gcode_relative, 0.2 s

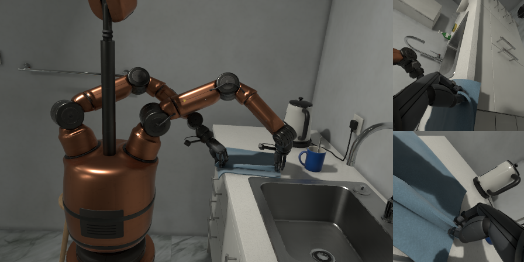R 27 -705 932, 0 0 -100, 94 -34 0, 2, tips 13 30 105, 18 45 106, 3 43 105, -11 44 103. L 38 -458 928, 3 -26 -97, 67 72 -17, 0, tips 11 -37 104, 17 -46 106, 4 -49 104, -11 -44 103. Camera -1311 -255 1590, 93 -6 -35, -4 -100 7

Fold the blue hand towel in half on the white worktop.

T1 G91 G1 X0.0 Y0.0 Z0.0 A0.0 B0.0 C0.0 S26.6
T1 M100 (thumb) -1.9 -20.3 4.7
T1 M100 (index) 0.1 17.1 2.3
T1 M100 (middle) 1.1 11.7 0.8
T1 M100 (ring) 1.1 2.2 -1.5
T2 G91 G1 X0.0 Y0.0 Z0.0 A0.0 B0.0 C0.0 S29.5
T2 M100 (thumb) -0.8 23.2 2.7
T2 M100 (index) 0.0 -17.1 2.1
T2 M100 (middle) 0.5 -9.4 0.9
T2 M100 (ring) 0.0 -7.7 -1.0
